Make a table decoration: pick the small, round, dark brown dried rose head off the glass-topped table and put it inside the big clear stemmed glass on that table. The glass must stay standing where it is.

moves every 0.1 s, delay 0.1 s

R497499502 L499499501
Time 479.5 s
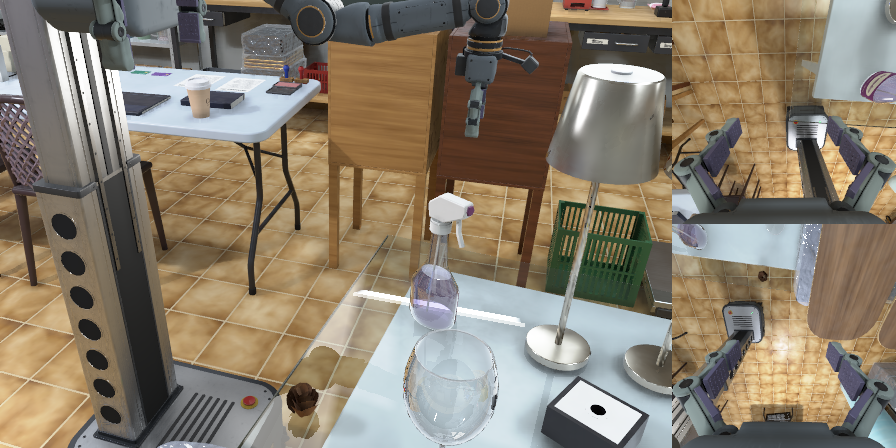C528 R465531381500600500470500405106e386493390 L573596521500600500470500405106e496548546

R498500502
R499503502501502499500
R503509502502504498500
R507516502505507497500
R512524503507510496500e505524497
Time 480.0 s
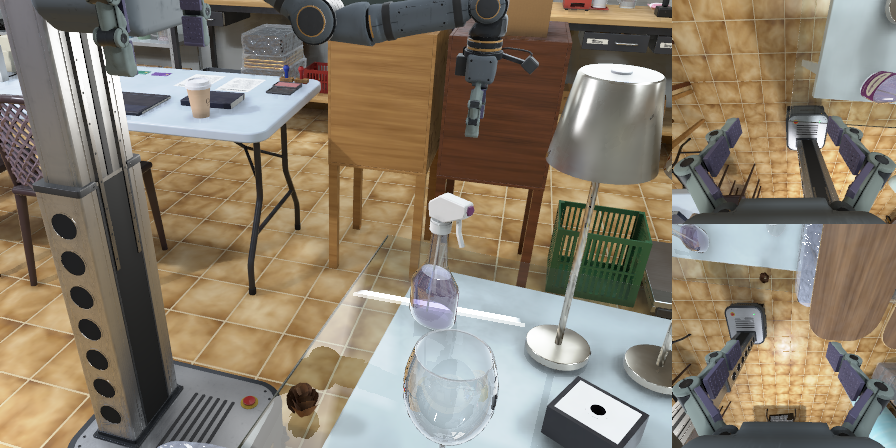C528 R466533381501600502467502406106e386494389 L573596521500600500470500405106e496548546

R516532505510513495500e508537496
R520539507512516494500e511549495
R523547510514519494500e514554498
R526553515516522495500
R528559521518524496500
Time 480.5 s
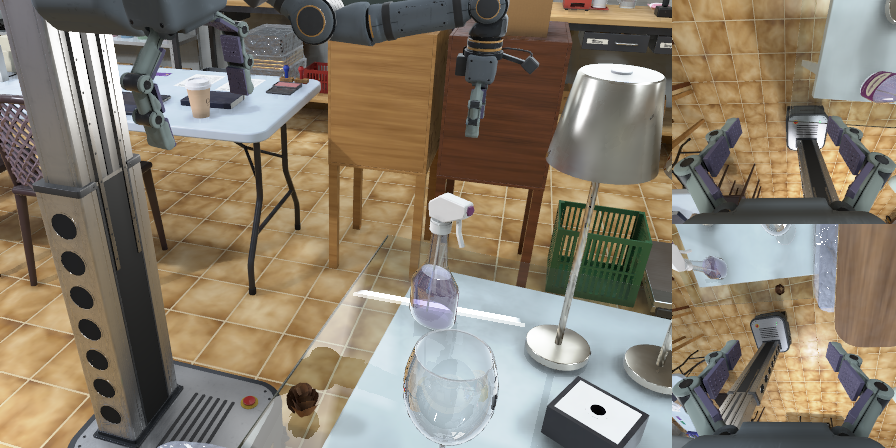C528 R475548383511598517449520417106e390509388 L573596521500600500470500405106e496548546

R530563528520526498500
R530568530519525499500
R528573521511518499500
R524578506498508498500
R518579495488499499500
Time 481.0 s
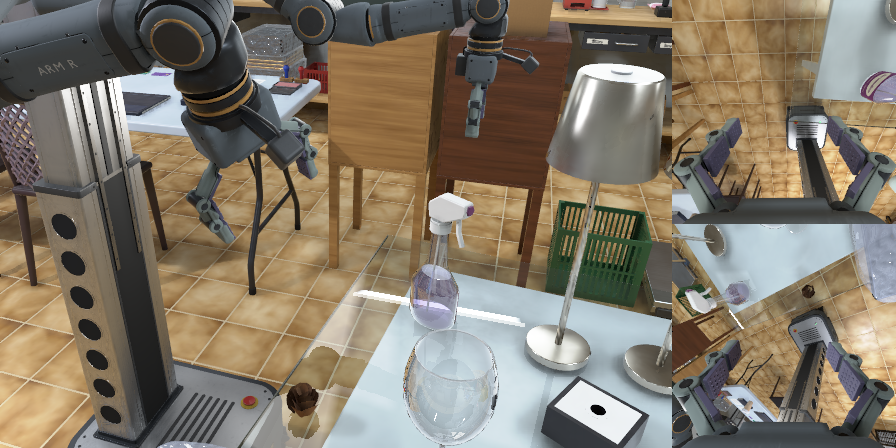C528 R488577392522591535426539445106e397538394 L573596521500600500470500405106e496548546

R513577493483494501500
R509573497482491504500
R506567504482490506500
R503560510483489508500
R501552515485489508500
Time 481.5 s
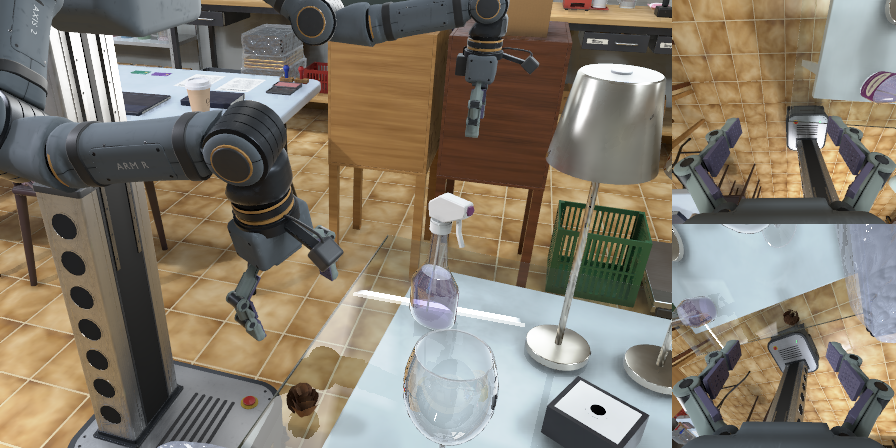C528 R493609390515597517431523431106e408560409 L573596521500600500470500405106e496549546

R500543517487489508500
R500534517489490507500
R500526516491491507500
R499519513493492506500
R499512510
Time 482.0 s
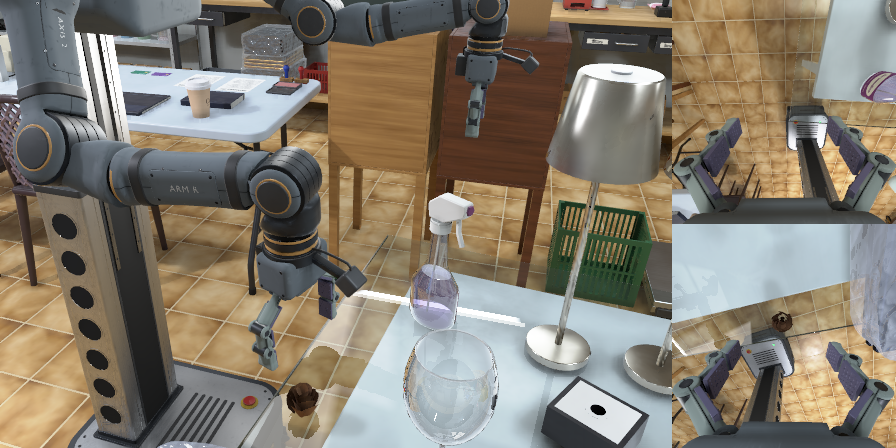C528 R494626397503600503440504420106e415571425 L573596521500600500470500405106e496549546

R499506506498497502500
hold
hold
hold
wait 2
R499497501
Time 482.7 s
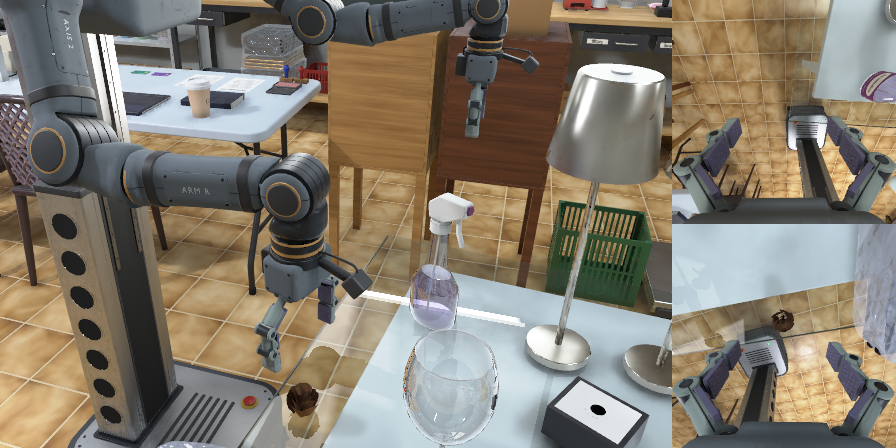C528 R493629399500600500443500418106e418572429 L573596521500600500470500405106e496548546

R498497501
hold
hold
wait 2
R499500500499500499500
R499501500499500498493
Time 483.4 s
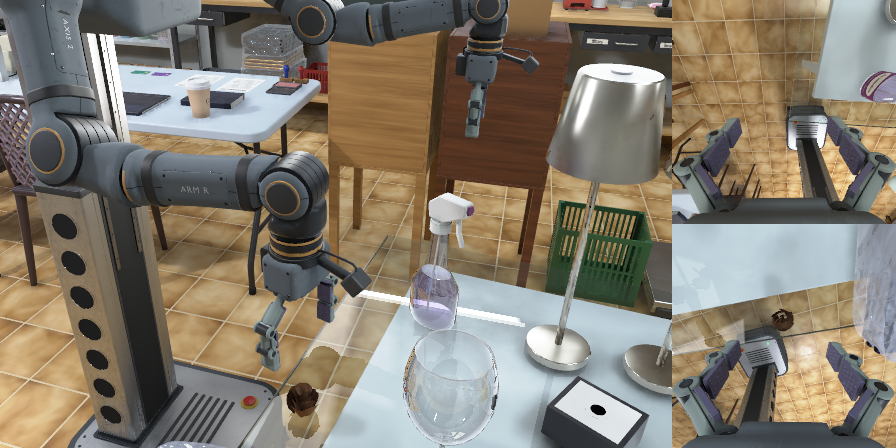C528 R493628399500600500443500418106e417572429 L573596521500600500470500405106e496548546

R498504501498500497500
R498507501497500496486
R499511502496500495500
R500514502496500494491
R500516502495500493500
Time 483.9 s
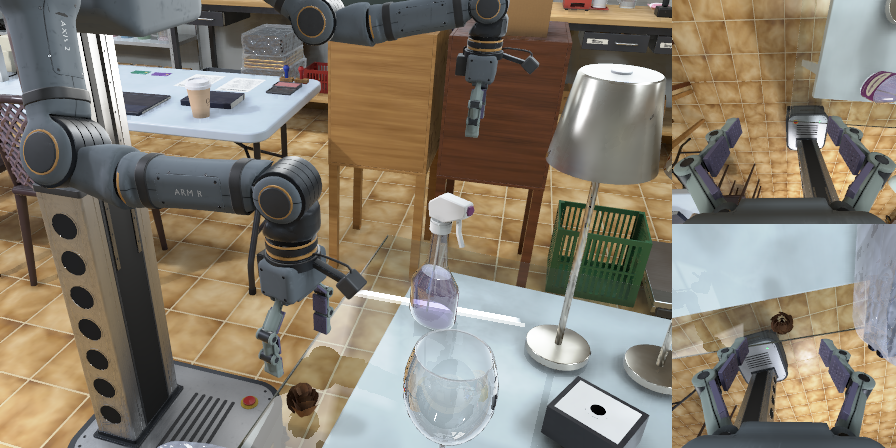C528 R493631399504600497443500418092e414573430 L573596521500600500470500405106e496548546

R499519501495500492487
R498520501494500491500
R497521502494500491489
R497521503494500492500
R498520504495500492493
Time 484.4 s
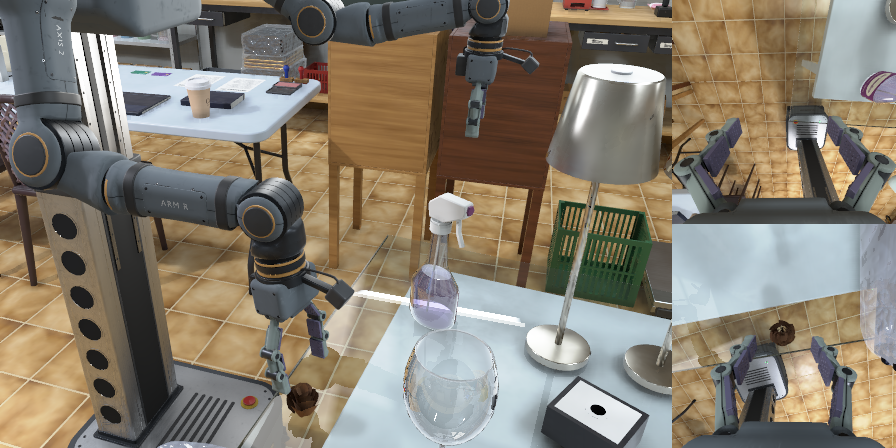C528 R493639399515598490443500418069e408576434 L573596521500600500470500405106e496548546

R499519503496500493500
R499519502496500494500
R500518501497500495500
R499516501
R499513501
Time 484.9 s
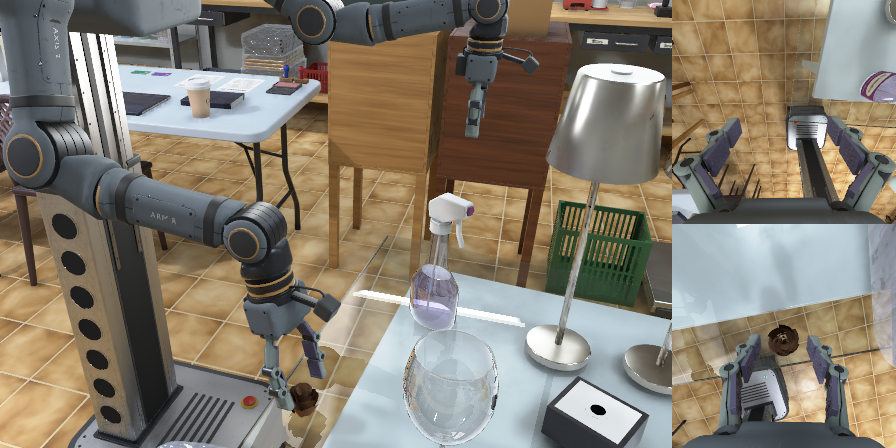C528 R493648400524596484443500418062e404577438 L573596521500600500470500405106e496548546

R499510501499500499497
R499508501
R498505502
hold
hold
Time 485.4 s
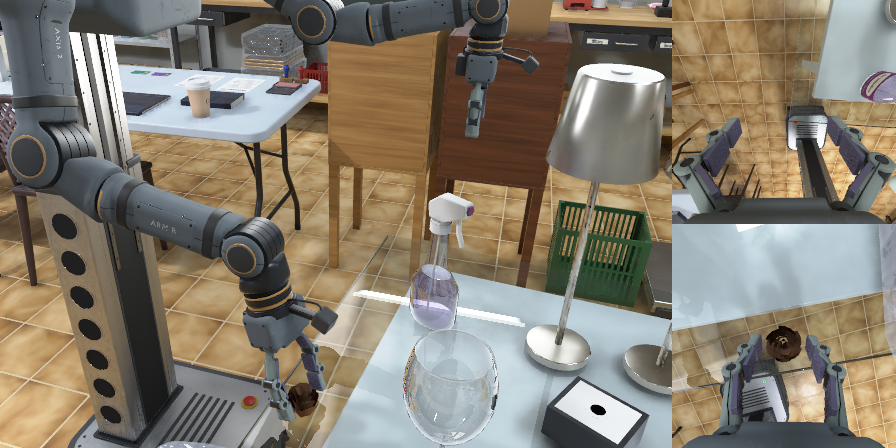C528 R493653400526595482443500418059e405578439 L573596521500600500470500405106e496548546

hold
hold
hold
R500499500
hold
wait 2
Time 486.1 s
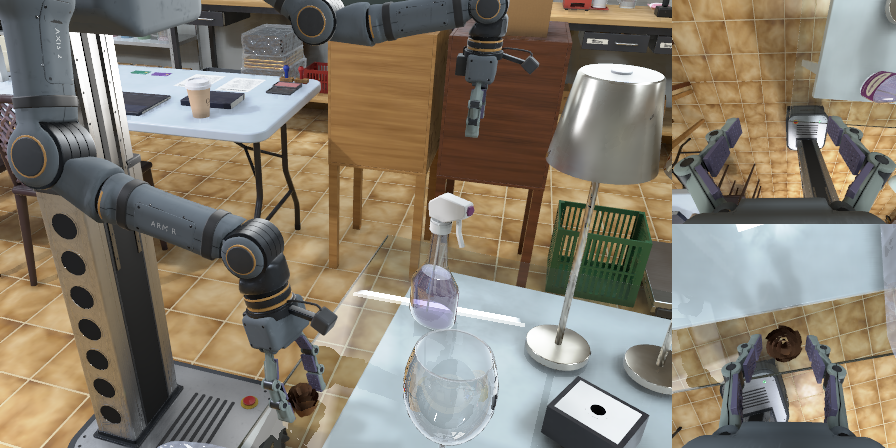C528 R493653400526595482443500418059e405578439 L573596521500600500470500405106e496548546

R499499501500500500491
hold
hold
hold
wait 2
R499499500500500500492
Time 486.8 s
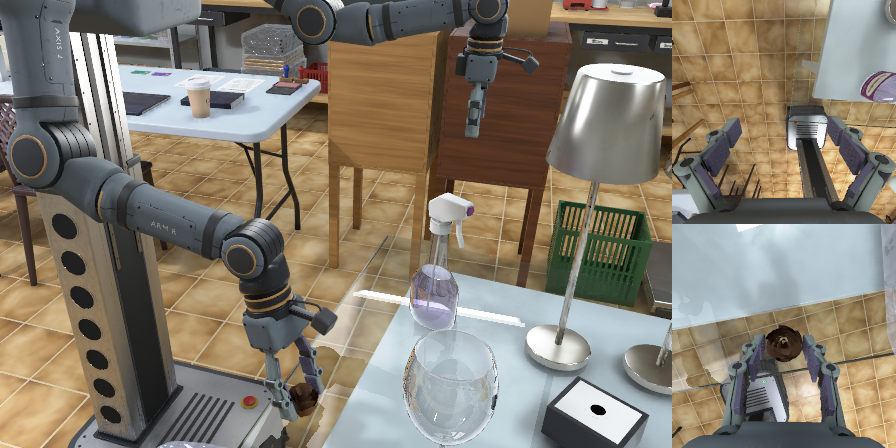C528 R493653400526595483443500418050e405578439 L573596521500600500470500405106e496548546

hold
hold
R499499501
R499499501500500500494
hold
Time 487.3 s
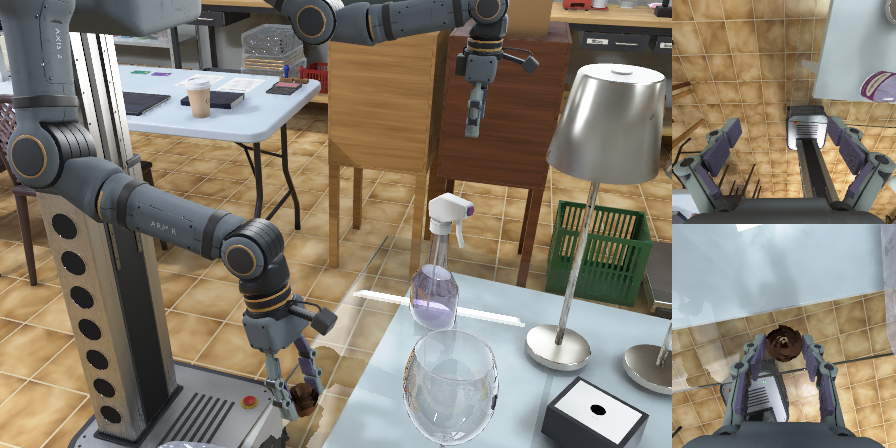C528 R493653400525595483443500418047e405578439 L573596521500600500470500405106e496548546

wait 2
R499497500
R499495500
R500491500
R500487500
R500482500
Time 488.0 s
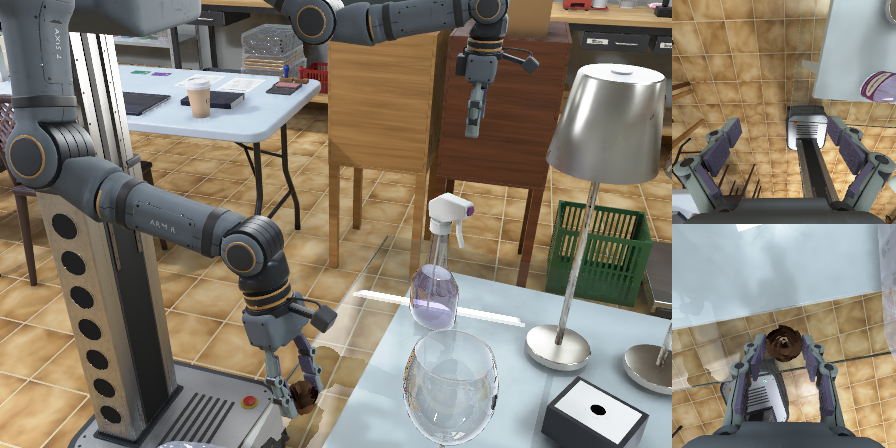C528 R493652400525595483443500418047e404578439 L573596521500600500470500405106e496548546

R500477499
R500473499
R501470499
R502467499
R502465499
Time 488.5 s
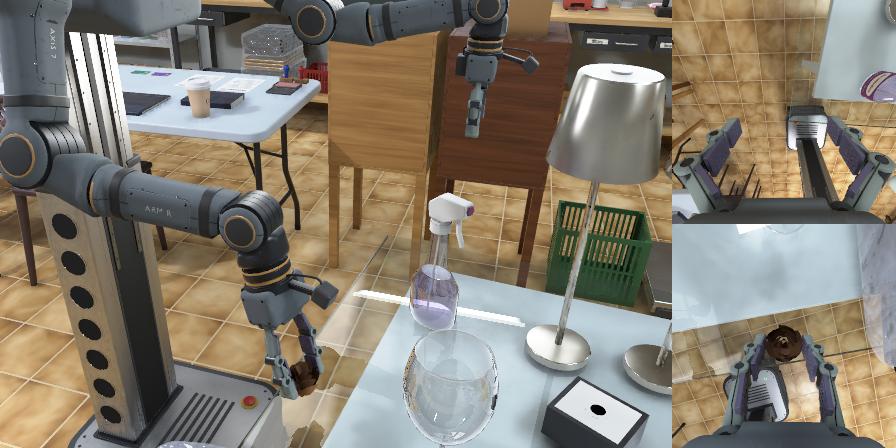C528 R493642399526595483443500418047e402577437 L573596521500600500470500405106e496548546

R503462497
R504461497
R506459495
R507459495
R508459494
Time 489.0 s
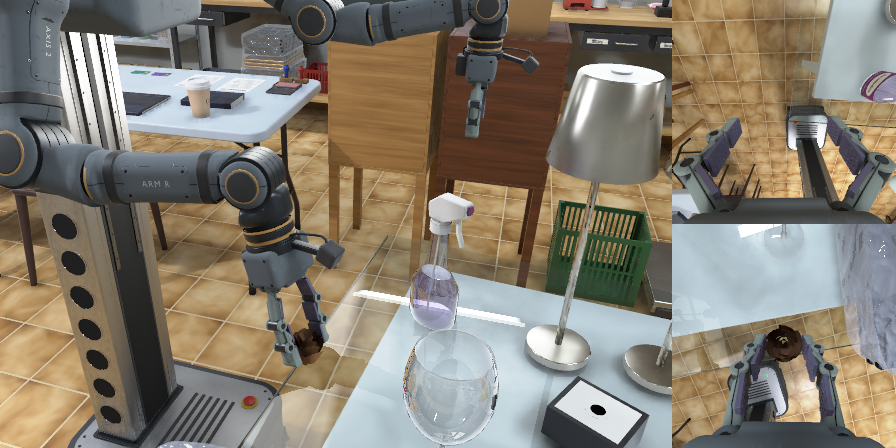C528 R495626398526595483443500418047e402575432 L573596521500600500470500405106e496548546

R509460493
R511460492
R513460491
R514461490
R515463490
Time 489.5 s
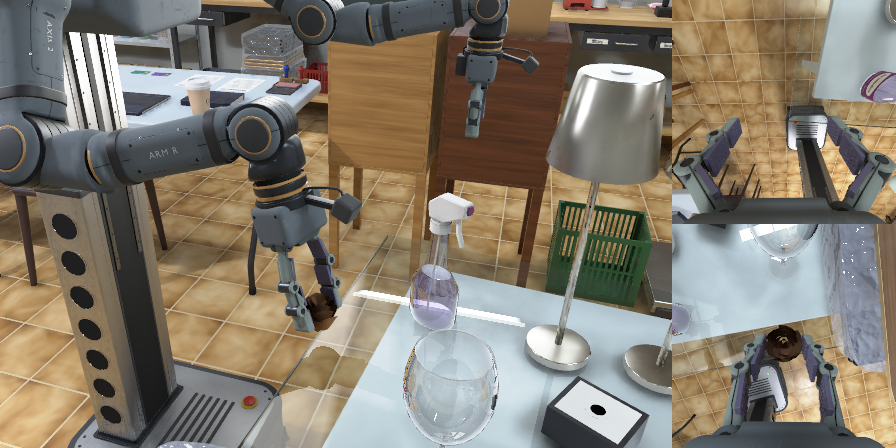C528 R500609394526595483443500418047e407572425 L573596521500600500470500405106e496548546

R517466489
R519468488
R520470488
R520474488
R520477487
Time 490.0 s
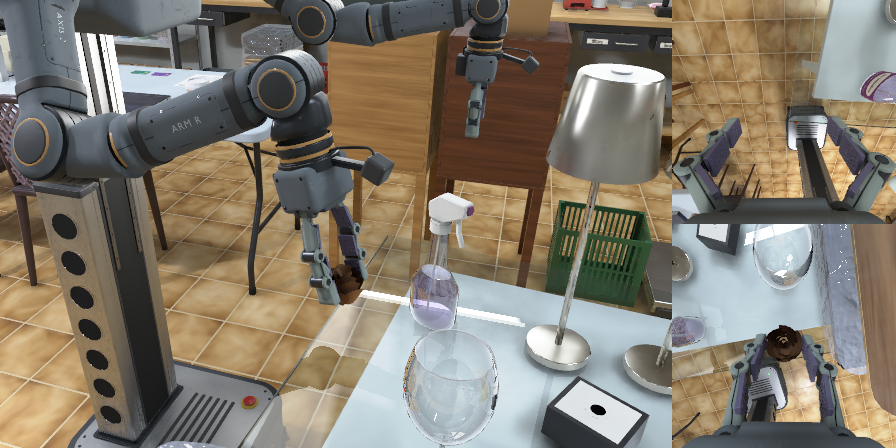C528 R508596389525595483443500418047e418568421 L573596521500600500470500405106e496548546

R520481486
R521484486
R520487487
R520489487
R520492488
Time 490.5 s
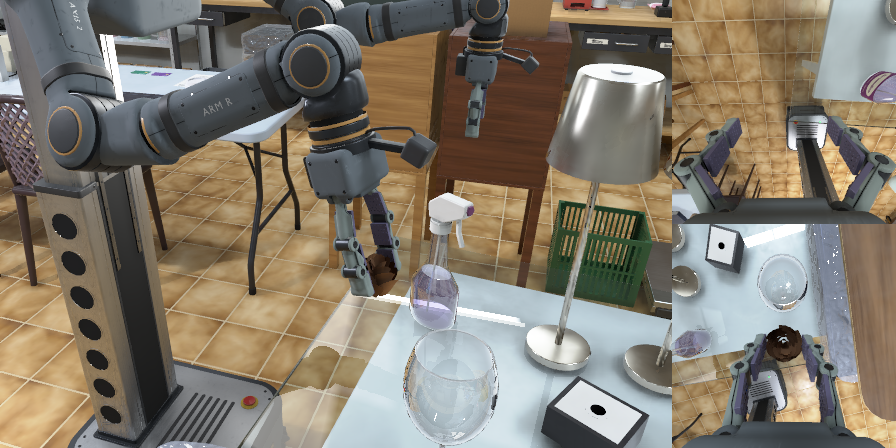C528 R517589383525595483443500418047e429563420 L573596521500600500470500405106e496549546

R521496488
R521499487
R521502488
R520503489
R519505490
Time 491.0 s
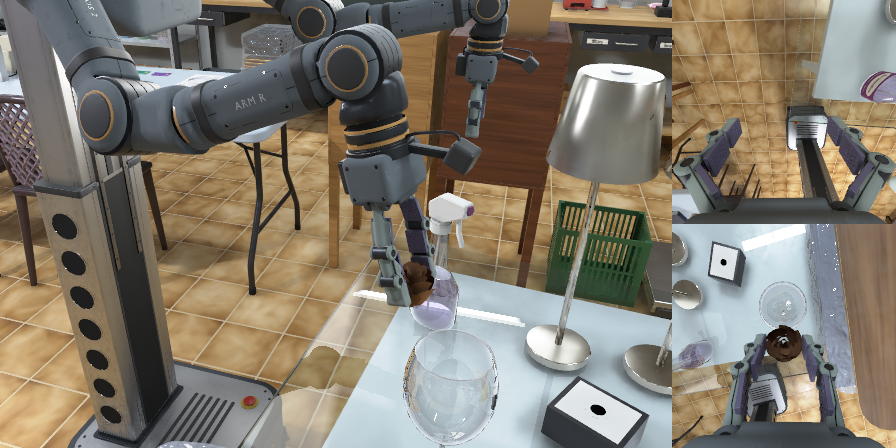C528 R526589377525595483443500418047e440558420 L573596521500600500470500405106e495549546

R517506491
R514507491
R512507491
R511507492
R510508494499500499500
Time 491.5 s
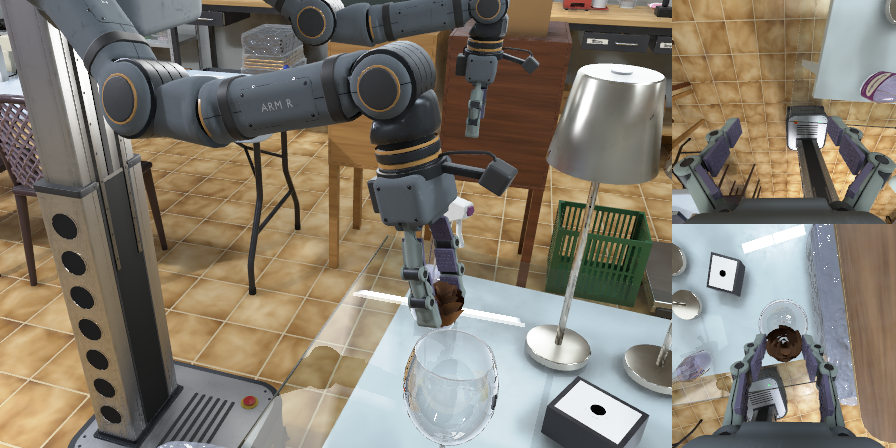C528 R533592372525595483443500418047e447552421 L573596521500600500470500405106e495549546

R508507496
R506506497
R503503497
R501501498
R500500499
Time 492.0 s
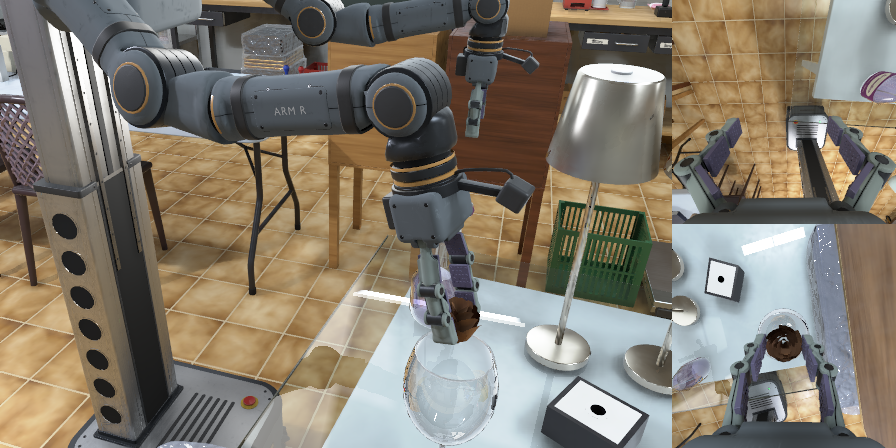C528 R537595370526595483443500418047e451549421 L573596521500600500470500405106e495549546

hold
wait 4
R498499502
hold
R498498502
R498498502
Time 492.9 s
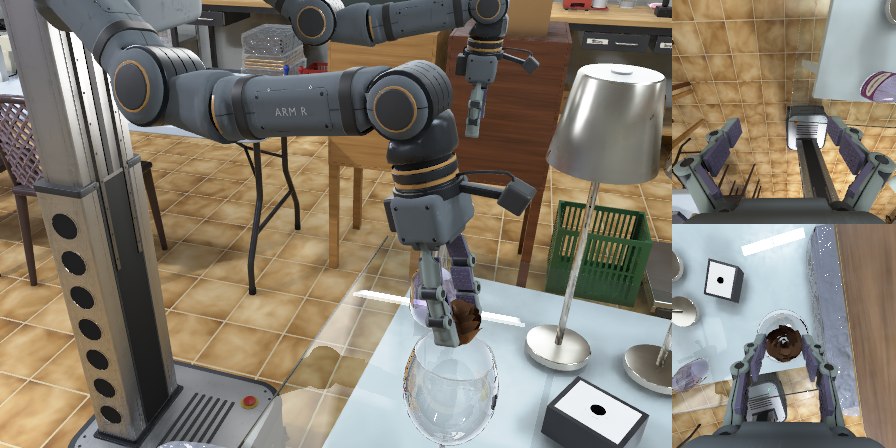C528 R537595370526595482443500418047e451548421 L573596521500600500470500405106e495549546

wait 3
R498499501
R498500501
R498502501
R499503502
R499504502
R499505502
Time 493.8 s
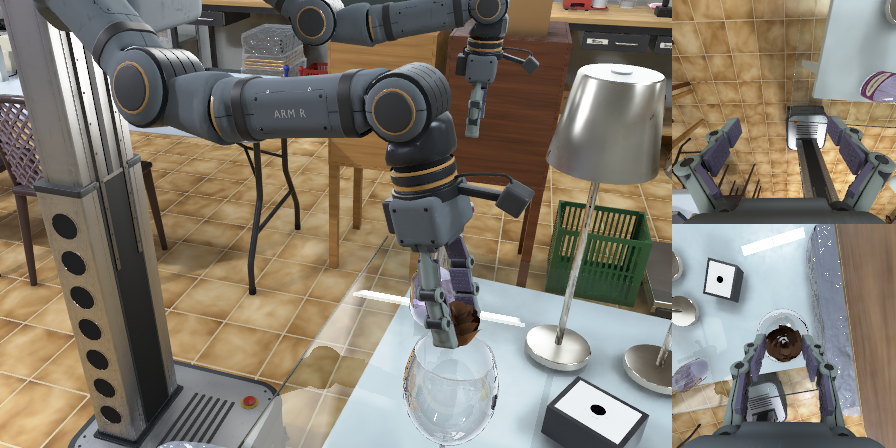C528 R537596370526595482443500418047e451549421 L573596521500600500470500405106e495549546

R499506501
R499506501
R499506502
R499505502
R499506502
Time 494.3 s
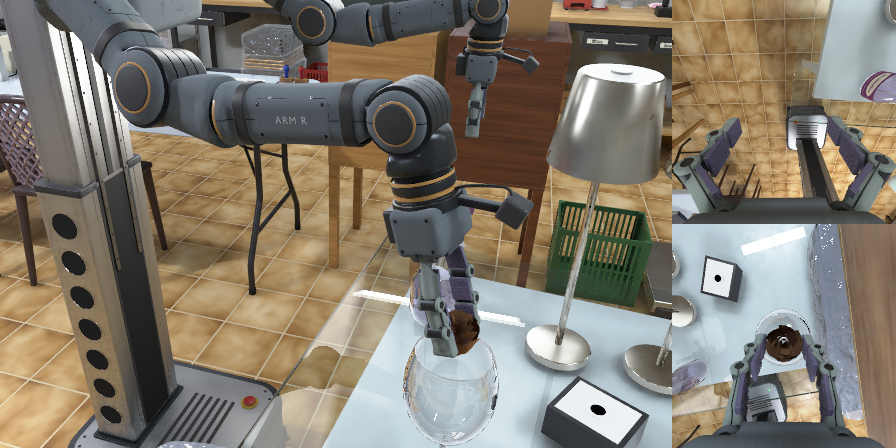C528 R537599370526595482443500418047e451549422 L573596521500600500470500405106e495549546

R500506501
R500506500
R499505500
R498505501
R498504502
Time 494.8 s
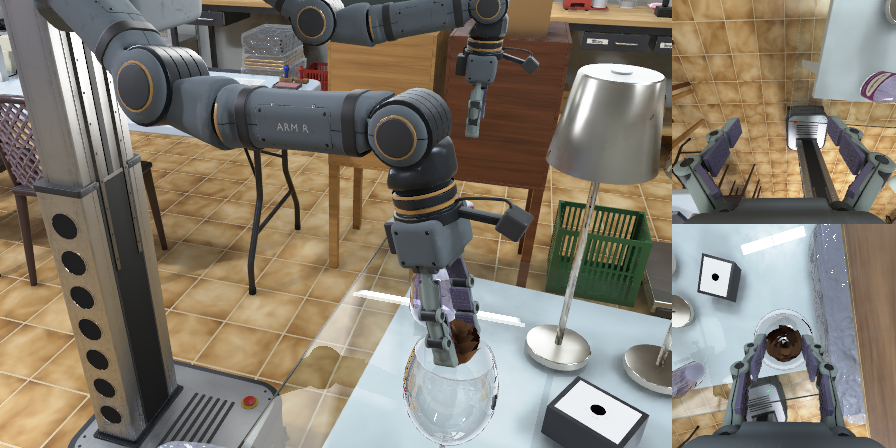C528 R537602370526595482443500418047e452548422 L573596521500600500470500405106e495549546

R498503502
R498502502
hold
hold
hold
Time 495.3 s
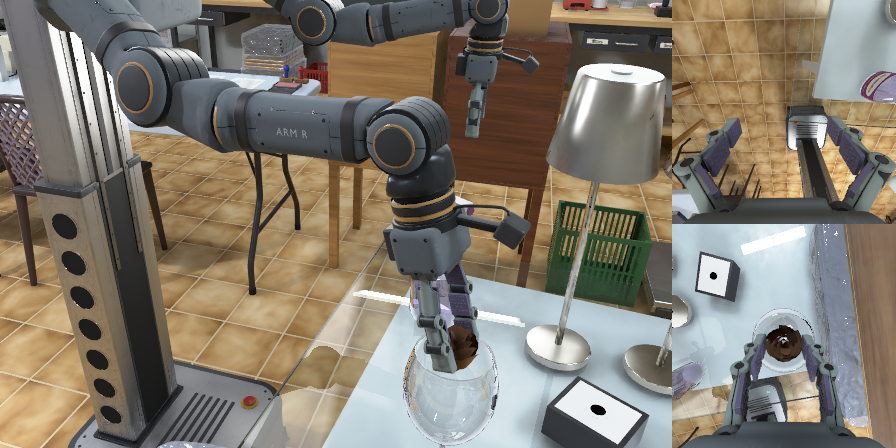C528 R537604370526595482443500418047e452549422 L573596521500600500470500405106e495549546

R498498501500500500514
R498498501500500500503
R498498501500500500508
hold
hold
hold
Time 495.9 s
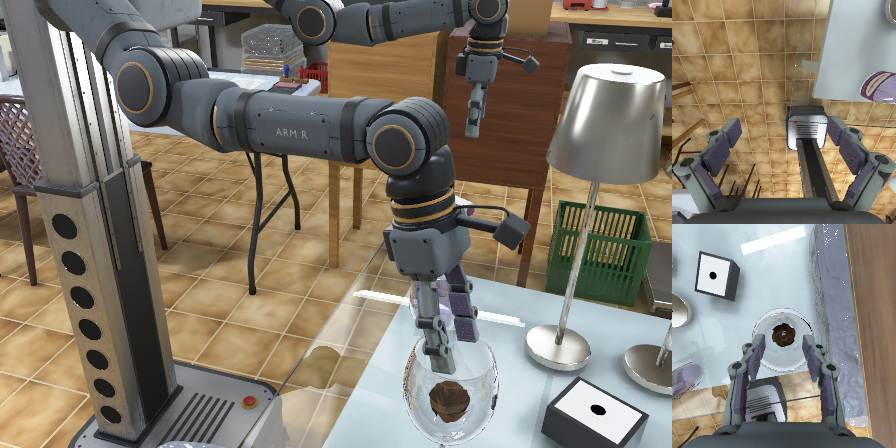C528 R537604370526595482443500418053e452549422 L573596521500600500470500405106e495549546

hold
hold
R499496502
R498494502
R498489502
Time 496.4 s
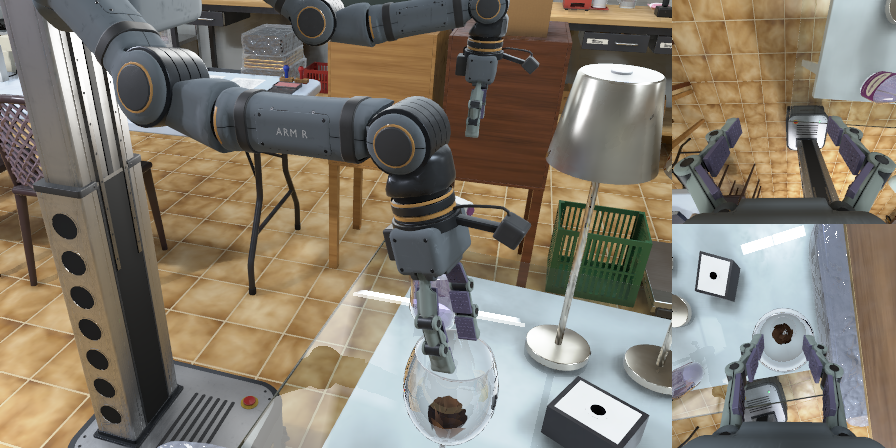C528 R537604370526595482443500418055e452549422 L573596521500600500470500405106e495549546

R498484502
R497479502
R495476503
R492475505
R491474506500500500503
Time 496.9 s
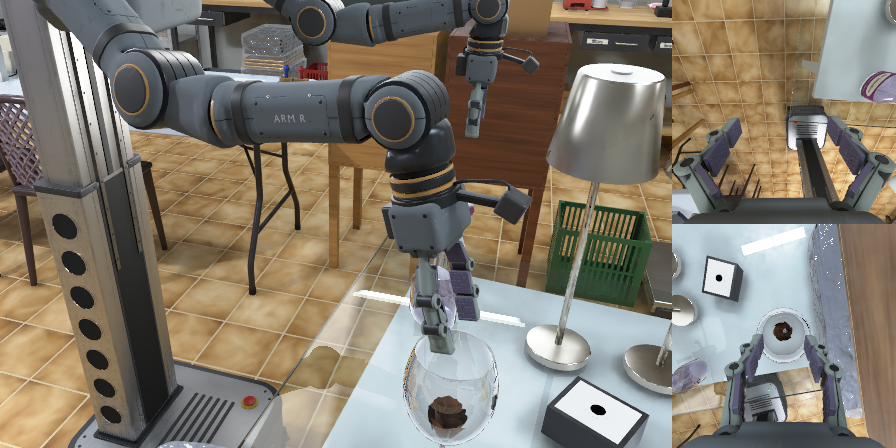C528 R536597371526595482443500418055e451549422 L573596521500600500470500405106e495549546

R489473507
R486473508500500500510
R483474510
R480476513500500500512
R478478514
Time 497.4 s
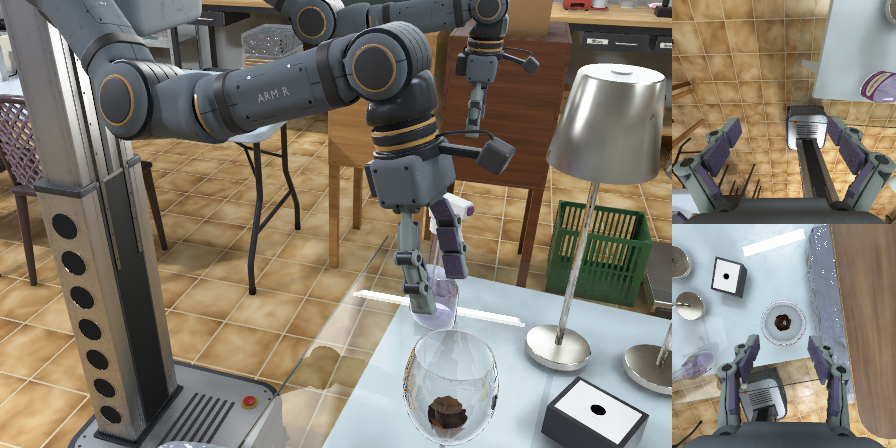C528 R531586374526595482443500418067e446553420 L573596521500600500470500405106e496549546

R477481516501500501516
R477484516
R476486515501500501516
R476488515
R477490515500500501512
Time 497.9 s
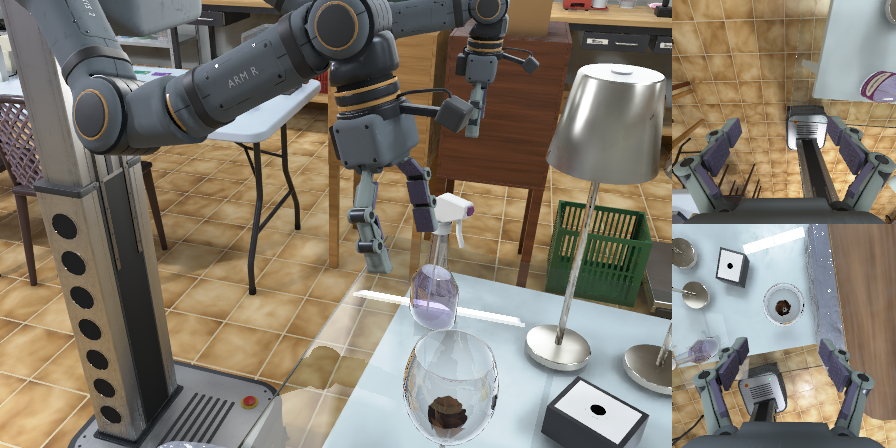C528 R522579380526595482443500418095e439557419 L573596521500600500470500405106e496549546

R480492513
R484493511500500500506
R489495508
R492497506
R495498504
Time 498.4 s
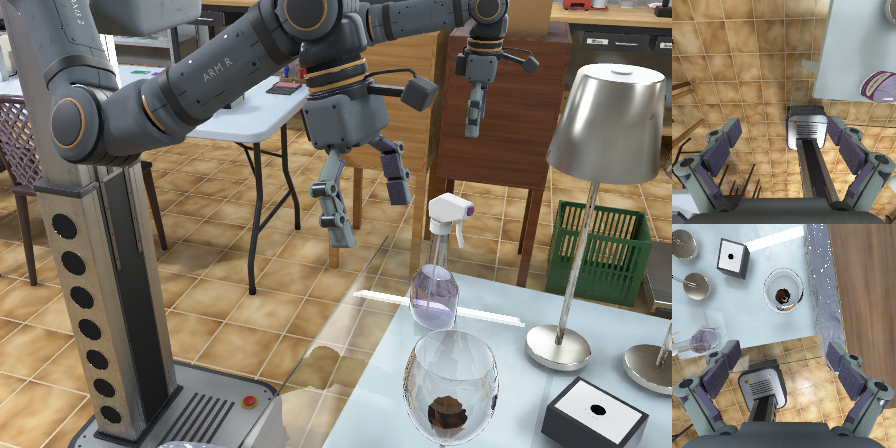C528 R515576385526595482443500418106e432560417 L573596521500600500470500405106e496548546

hold
hold
hold
hold
hold
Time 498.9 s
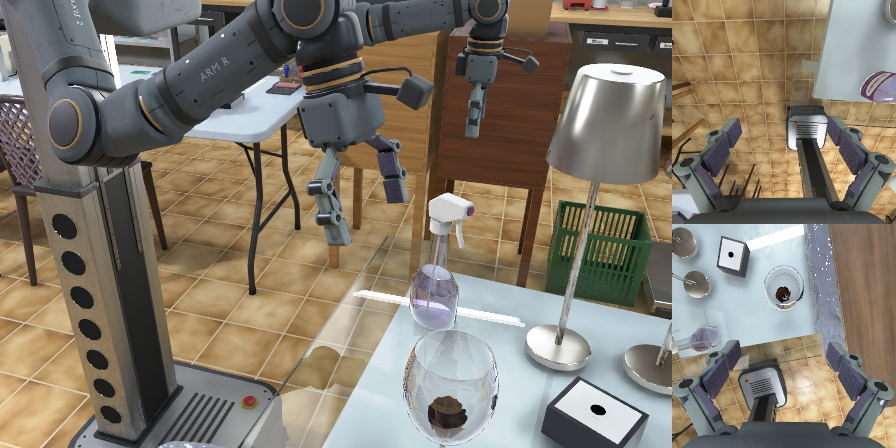C528 R515576385526595482443500418106e431560417 L573596521500600500470500405106e496549546

hold
hold
hold
hold
hold
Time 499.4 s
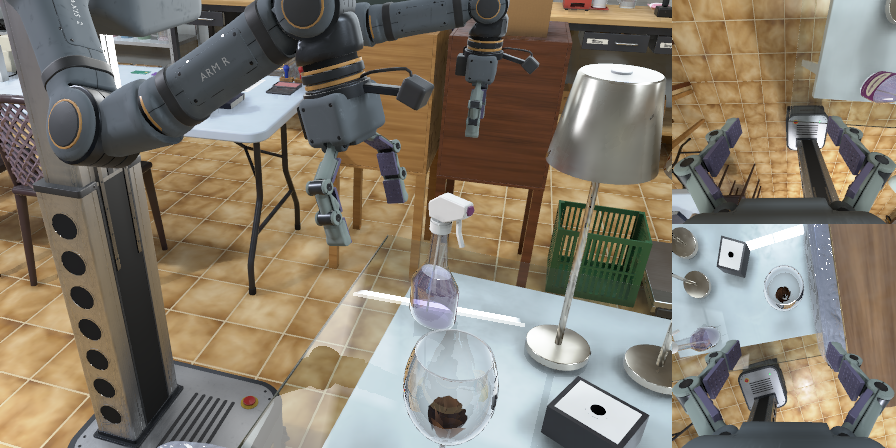C528 R515576385526595482443500418106e431560417 L573596521500600500470500405106e496549546

done
